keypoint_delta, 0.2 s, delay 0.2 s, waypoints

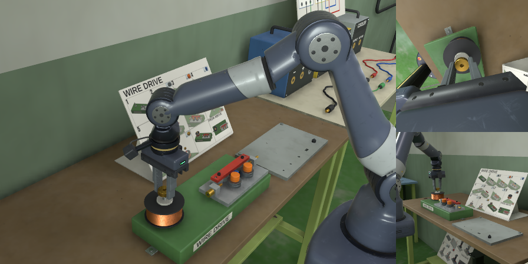R -55 584 735, 0 100 0, -76 0 64, 31. Base. Camera 719, 2 49 87, 100 -4 0

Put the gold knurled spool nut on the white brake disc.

R500506501477501519524501479 B500500500
